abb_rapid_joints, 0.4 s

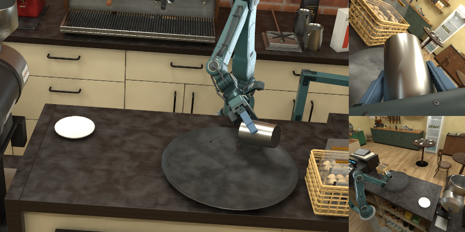R joints 29 7 138 -54 -18 85, 445 5 102, 87 40 -28, 46 -47 75, 73. Camera 1856 -259 1019, -85 1 -53, -3 100 6
MoveAbsJ [28.7,6.8,137.8,-54.0,-17.6,85.2], vmax, fine, tool0;
g_MoveTo 73.1;

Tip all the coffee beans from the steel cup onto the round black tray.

MoveAbsJ [19.2,14.7,131.4,-52.0,-27.3,91.3], vmax, fine, tool0;
g_MoveTo 63.3;
